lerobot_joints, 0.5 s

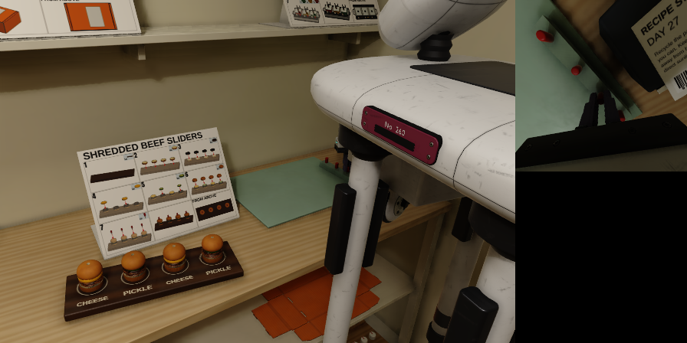R joints 69 94 -92 82 -86 88 -152, 760 -278 57, 0 0 -100, -26 -96 0, 12. Torso joints 649. Base. Camera -354 518 673, 84 -32 -43, -35 -94 2
{"j1.pos": 69.3, "j2.pos": 93.5, "j3.pos": -92.4, "j4.pos": 82.3, "j5.pos": -86.4, "j6.pos": 87.9, "j7.pos": -151.8, "grip.pos": 11, "t1.pos": 649.1, "forward.pos": 0.0, "left.pos": 0.0, "turn_left.pos": 0.0}

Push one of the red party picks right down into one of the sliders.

{"j1.pos": 69.5, "j2.pos": 98.9, "j3.pos": -87.8, "j4.pos": 84.0, "j5.pos": -81.5, "j6.pos": 92.9, "j7.pos": -149.8, "grip.pos": 8, "t1.pos": 649.1, "forward.pos": 0.0, "left.pos": 0.0, "turn_left.pos": 0.0}
